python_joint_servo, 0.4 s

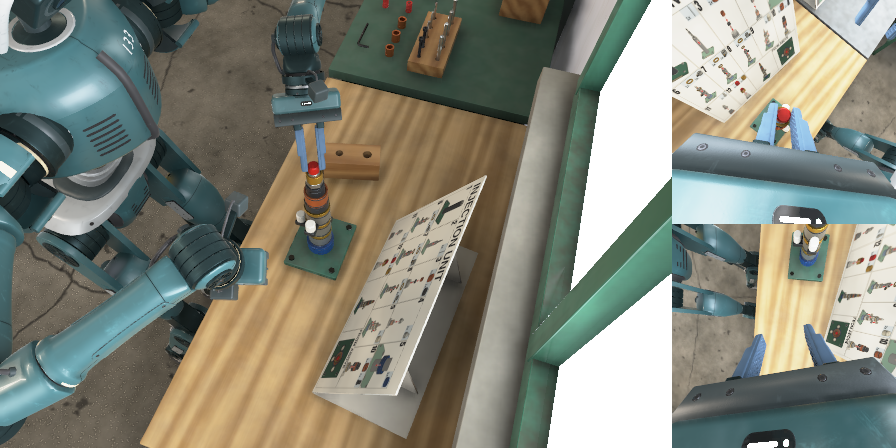R joints 88 55 -76 111 -70 90 -52, 399 -171 289, -12 32 -94, 94 34 0, 54. L joints 85 48 -76 123 -95 65 14, 426 60 299, 28 -52 -80, -88 -47 0, 19. Torso joints 407. Base. Camera 682 -443 1032, -20 47 -86, 93 36 -2
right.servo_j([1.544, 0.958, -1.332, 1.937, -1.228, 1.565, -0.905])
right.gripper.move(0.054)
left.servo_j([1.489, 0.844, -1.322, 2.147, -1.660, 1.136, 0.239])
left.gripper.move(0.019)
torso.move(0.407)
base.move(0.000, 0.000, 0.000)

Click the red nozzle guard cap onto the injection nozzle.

left.gripper.move(0.050)
